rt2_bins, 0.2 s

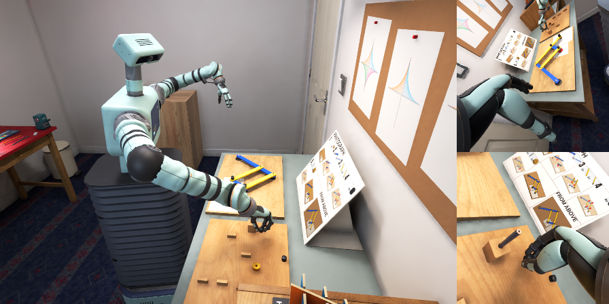R 485 -415 62, 0 0 -100, 98 21 0, 8, tips 13 29 105, 18 49 105, 3 51 105. L 420 368 273, 0 0 -100, -50 87 0, 81, tips 13 10 103, 18 -89 104, 3 -90 105. Base. Camera 348 -1105 734, 5 88 -46, 100 -8 -5

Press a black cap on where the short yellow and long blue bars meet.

0 136 131 155 128 128 128 255 128 128 128 128 128 128 128 128 128 128 128 128 128 128 128 0 128 128 128 128 128 128 128 128 128 128 128 128
